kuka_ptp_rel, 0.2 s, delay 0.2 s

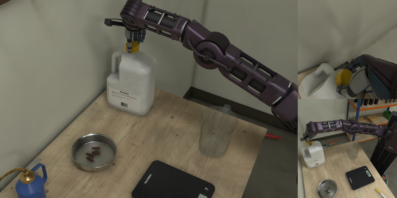R joints -56 139 -19 21 141 -79 69, 431 -653 267, 0 0 -100, -37 -93 0, 39, tips 15 12 104, 18 64 105, 3 65 105, -10 59 102, -23 60 92. Torso joints 685. Camera 730 387 934, -26 -72 -64, -95 30 6

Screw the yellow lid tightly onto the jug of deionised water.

PTP_REL {A1 -0.79, A2 -0.13, A3 0.13, A4 -1.24, A5 0.31, A6 -0.39, A7 -0.38}
GRIP(24.4)
